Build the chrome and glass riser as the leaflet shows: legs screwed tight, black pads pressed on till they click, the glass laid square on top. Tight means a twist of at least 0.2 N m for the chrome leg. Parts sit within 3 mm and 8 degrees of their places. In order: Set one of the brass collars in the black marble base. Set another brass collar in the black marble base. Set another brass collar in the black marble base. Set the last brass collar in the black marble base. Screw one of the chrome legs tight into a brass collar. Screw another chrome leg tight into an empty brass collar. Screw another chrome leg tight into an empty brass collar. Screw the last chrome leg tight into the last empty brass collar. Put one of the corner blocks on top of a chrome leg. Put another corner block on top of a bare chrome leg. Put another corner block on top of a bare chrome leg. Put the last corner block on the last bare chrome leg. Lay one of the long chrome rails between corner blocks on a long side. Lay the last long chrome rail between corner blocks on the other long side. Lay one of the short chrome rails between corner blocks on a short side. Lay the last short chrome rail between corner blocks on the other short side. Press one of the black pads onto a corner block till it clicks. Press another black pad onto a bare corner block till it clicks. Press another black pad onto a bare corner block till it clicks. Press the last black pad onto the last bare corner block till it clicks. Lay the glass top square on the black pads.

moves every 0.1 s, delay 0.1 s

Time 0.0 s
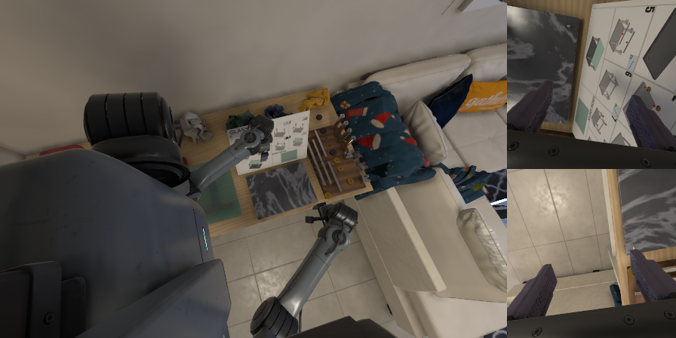C572 R574710262499600501473499596094e515643194 L510708342501600500472500596094e446650279 E574572

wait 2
R503500498500498498500
R506500494499495496500
R508500491498492493500
R510501489498488491500
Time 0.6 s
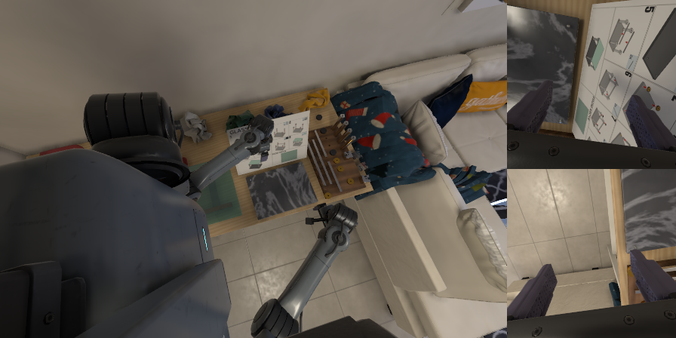C572 R575710261502600500469500595094e516643193 L510708342501600500472500596094e446650279 E574572

R510501486497485489500
R508502483496482488500
R503505482495478488500e506503466
R496508480494474489500
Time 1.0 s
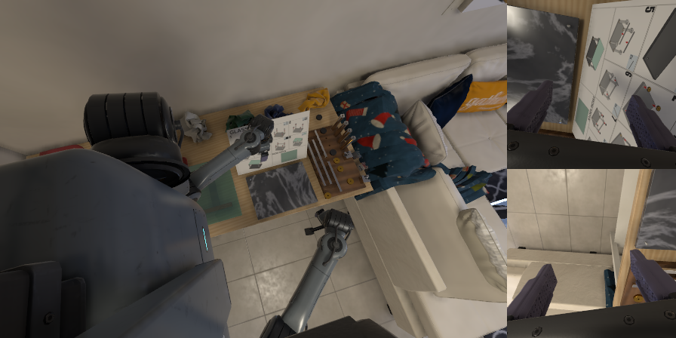C572 R579711254521598498447513584094e520645178 L510708342501600500472500596094e446650279 E574572

R487511478493472490500
R479515473493470491500
R468520469492468494500e505494451
R457524463491467497500
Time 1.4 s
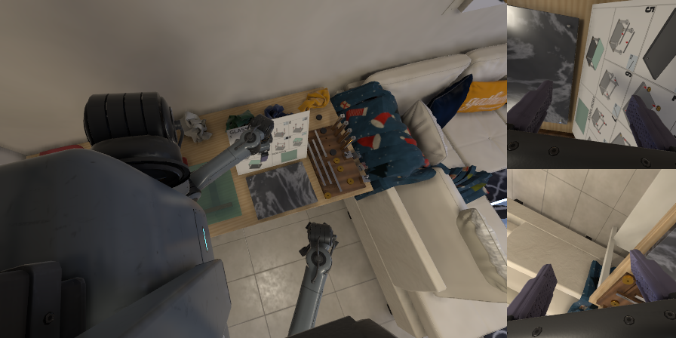C572 R574715245535594500422529556094e523644163 L510708342501600500472500596094e446650279 E574572

R447525457491468500500
R441525449491469503500
R435524443491470507500
R430520439492472509500
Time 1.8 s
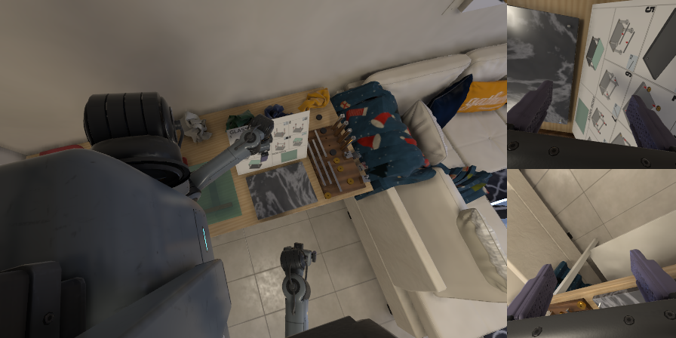C572 R551726226535594504406534508094e525638141 L510708342501600500472500596094e446650279 E574572

R429514437493475510500
R431509438493479511500e498477463
R435503441494482512500e498477469
R442498448495485512500e497479472
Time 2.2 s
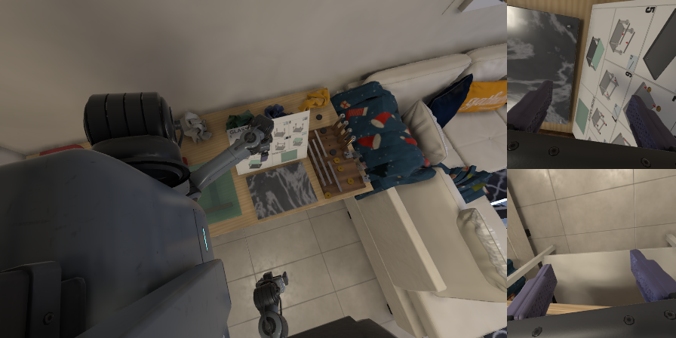C572 R517732195517599503408517465094e524626119 L510708342501600500472500596094e446649279 E574572

R450496455496489510500e496482477
R460494464497492508500e497485482
R471494474498494507500e498488487
R483496485499496505500e499493493
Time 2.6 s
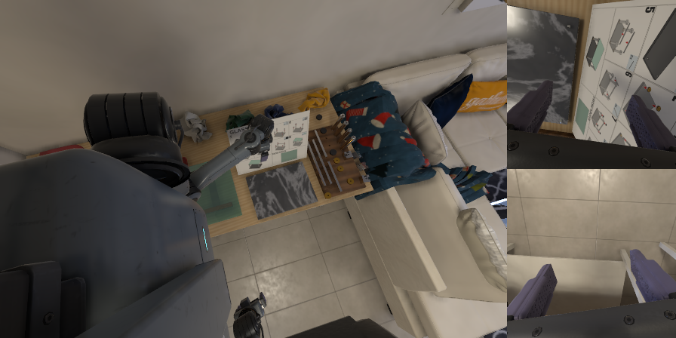C572 R497730177502600500413502450094e523619111 L510708342501600500472500596094e446650279 E574572

R492498494
R498500498
hold
hold
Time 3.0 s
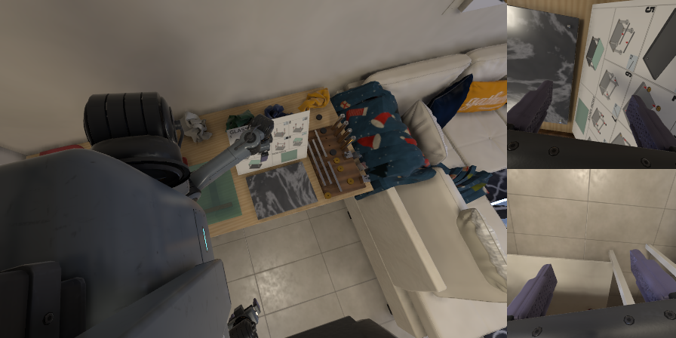C572 R494729174499600499415499448094e522618110 L510708342501600500472500596094e446650279 E574572

hold
B500499501
B500498505
B500496510
B501493514
B501491518
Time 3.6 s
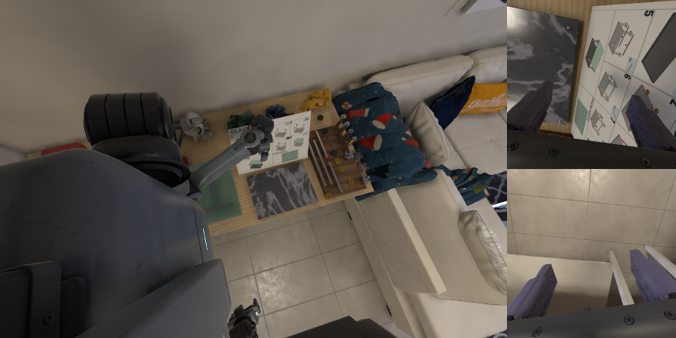C572 R494729174499600499415499448094e522618110 L510708342501600500472500596094e446650279 E574572

B501489523
B502487527
B502484531
B502482536
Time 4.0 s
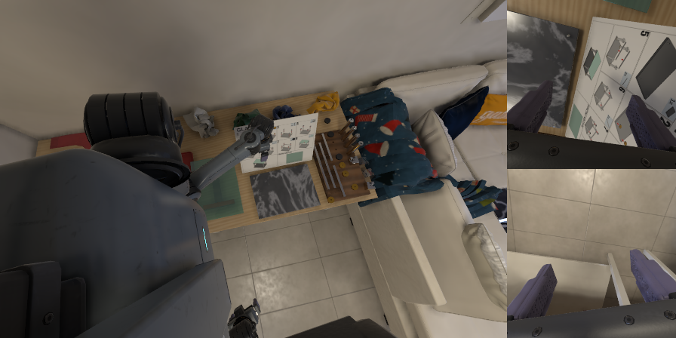C572 R494729174499600499415499448094e524618110 L510708342501600500472500596094e445650278 E574572

B502481540
B503480543
B503477547
B503475551
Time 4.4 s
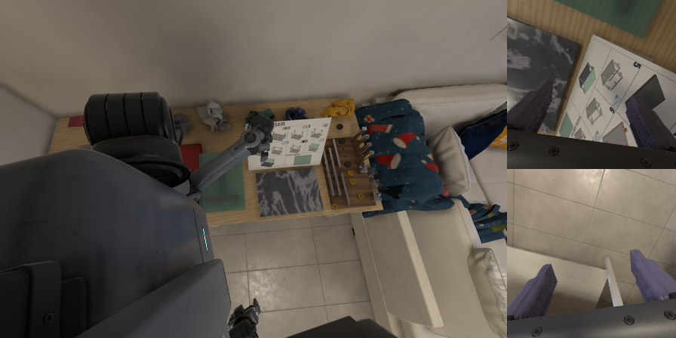C572 R494729174499600499415499448094e525618110 L510708342501600500472500596094e445650278 E574572

B504474555
B504472558
B504470561
B504469565
